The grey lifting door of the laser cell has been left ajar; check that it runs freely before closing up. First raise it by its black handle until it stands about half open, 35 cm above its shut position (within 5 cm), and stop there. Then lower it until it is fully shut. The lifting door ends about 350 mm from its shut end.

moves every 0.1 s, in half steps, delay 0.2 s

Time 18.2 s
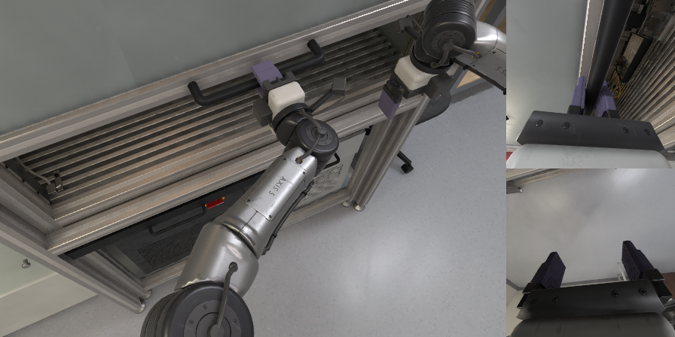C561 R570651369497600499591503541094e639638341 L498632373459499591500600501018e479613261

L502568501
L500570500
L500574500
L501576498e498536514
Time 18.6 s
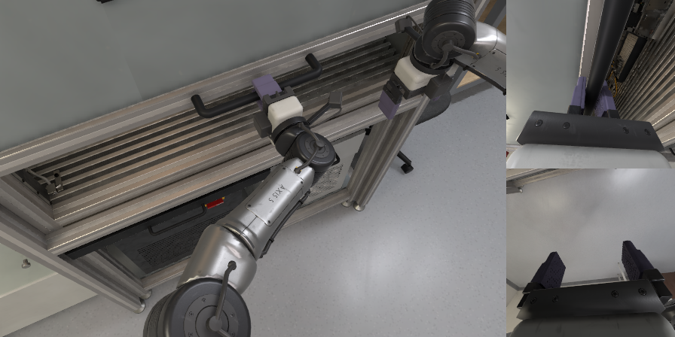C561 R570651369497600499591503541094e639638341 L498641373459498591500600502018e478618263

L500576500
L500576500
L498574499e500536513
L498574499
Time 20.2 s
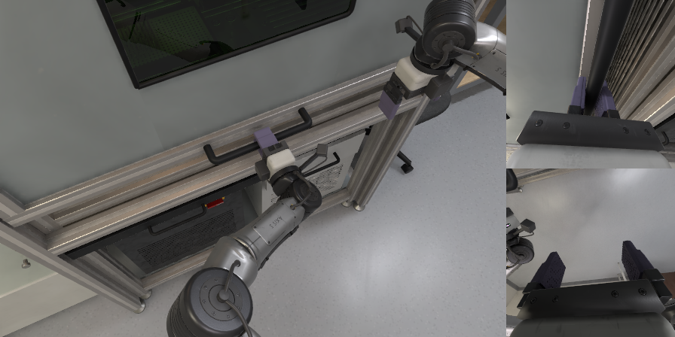C561 R570651369497600499591503541094e639638340 L498683373459498591500600502018e478644271

L501570503
L498570504e502562501
L498568504
L498564504
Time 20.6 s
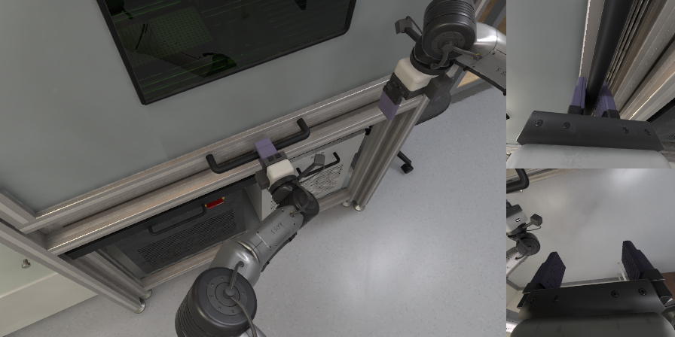C561 R570651368497600499591503541094e639637341 L498694373458498591500600502018e480651273

L499560502
L499556502
L499552502
L499550502
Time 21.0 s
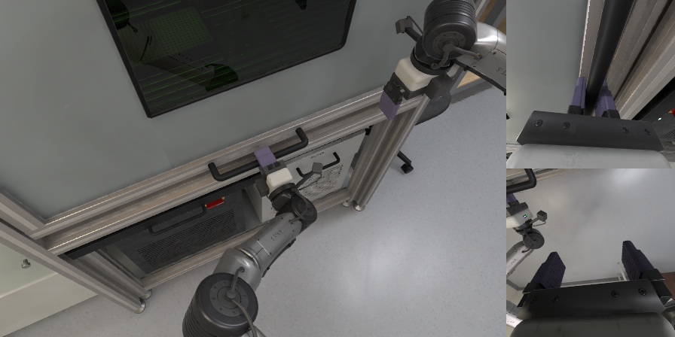C561 R570651368497600499591503541094e640637341 L498703373458498591500600502018e480660273

L500544500e513522506
L500540500
L500536500
L500534500
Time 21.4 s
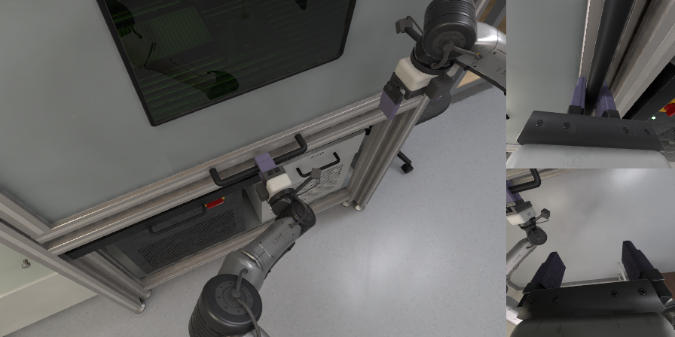C561 R570651368497600499591503541094e640637341 L498710373458498591500600502018e482664273

L500532500
L500530500
L500526500
L500524500
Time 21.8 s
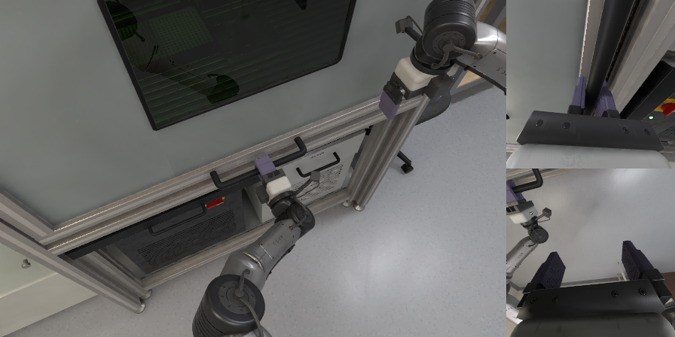C561 R570651369497600499591503541094e640637341 L498713373458498591500600502018e483667274

L500522500
L500522500
hold
hold
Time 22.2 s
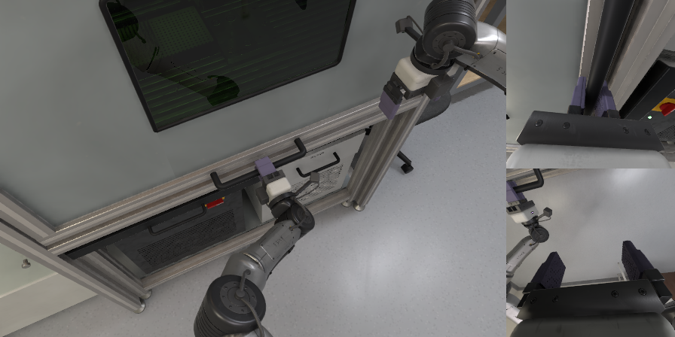C561 R570651369497600499591503541094e640637341 L498714373458498591500600502018e483668274

L500518500
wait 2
L500520500
L500522500
L500526500
L500528500
L500530500
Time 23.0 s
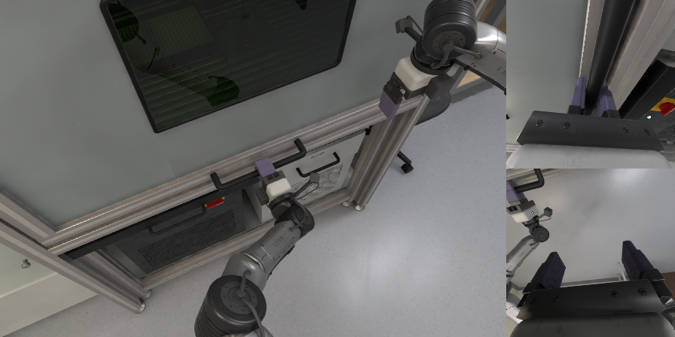C561 R570651369497600499591503541094e640637341 L498715373458498591500600502018e484669274

L498530499
L498528499
L500528500
L500530500
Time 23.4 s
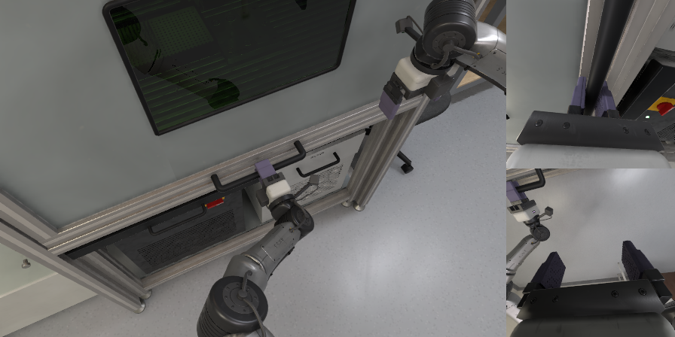C561 R570651369497600499591503541094e640637341 L498717373458498591500600502018e484670274

L500532500
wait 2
L500534500496500498540
L500530500496500498540
L500526500495500497540
L500522500495500497540
L500518500495500497540
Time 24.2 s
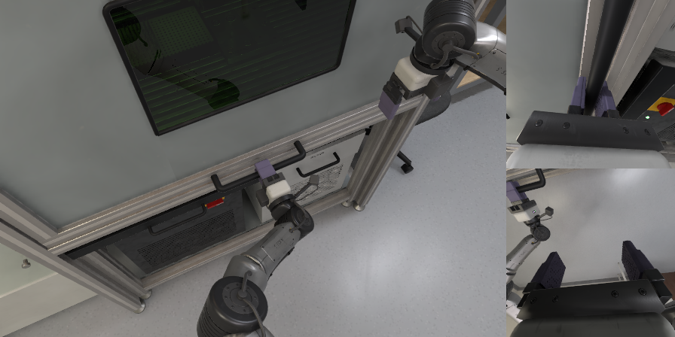C561 R570651369497600499591503541094e640637341 L498717373458498591500600503018e484671274

L501504498498500499534
L499498497
L499498497
hold
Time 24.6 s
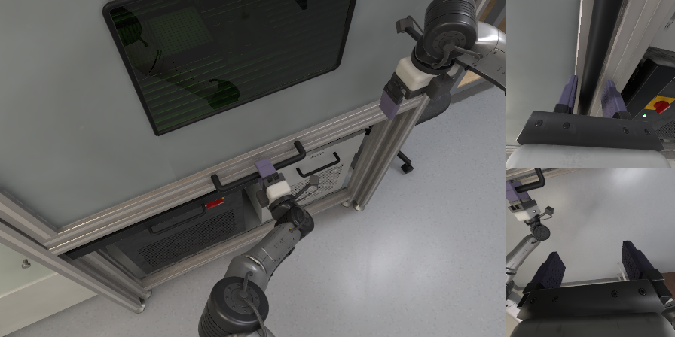C561 R570651369497600499591503541094e640637341 L498719373458500591501600501045e484671274

hold
L503502495
L505502489
L508502477
